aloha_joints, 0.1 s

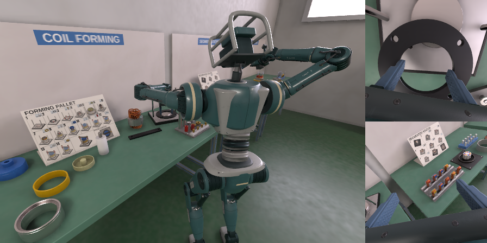R joints 33 137 -4 133 -79 35 49, 404 -320 444, 88 0 -47, 0 -100 0, 110. L joints 89 44 -97 83 -93 78 43, 548 257 80, 8 0 -100, 6 -100 1, 78. Torso joints 364. Base. Camera -675 419 599, 88 -21 -43, -23 -97 2
[1.546, 0.765, -1.695, 1.447, -1.622, 1.361, 0.756, 0.71, 0.581, 2.396, -0.063, 2.326, -1.373, 0.607, 0.847, 1.00, 0.364, 0.000, 0.000, 0.000]

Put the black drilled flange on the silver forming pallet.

[1.542, 0.698, -1.689, 1.359, -1.622, 1.363, 0.718, 1.00, 0.588, 2.394, -0.068, 2.329, -1.372, 0.608, 0.844, 1.00, 0.365, 0.000, 0.000, 0.001]
